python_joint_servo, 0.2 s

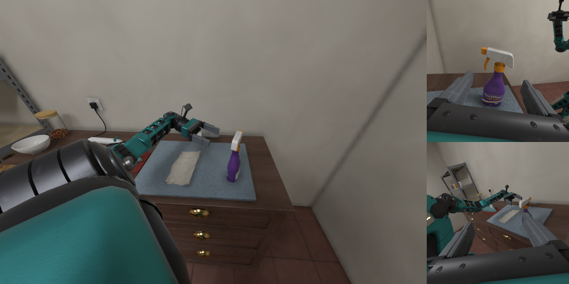R joints 32 37 -15 126 -65 65 -27, 346 -53 386, -5 99 -10, 99 4 -14, 94. L joints 8 57 12 62 -48 93 -89, 432 456 212, 43 -89 -17, -90 -44 0, 93. Torso joints 260. Camera 98 66 532, 54 62 -56, 75 -66 0
right.servo_j([0.551, 0.645, -0.261, 2.192, -1.142, 1.141, -0.467])
right.gripper.move(0.094)
left.servo_j([0.148, 1.001, 0.203, 1.090, -0.837, 1.629, -1.551])
left.gripper.move(0.093)
torso.move(0.260)

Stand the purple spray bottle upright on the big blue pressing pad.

finish()
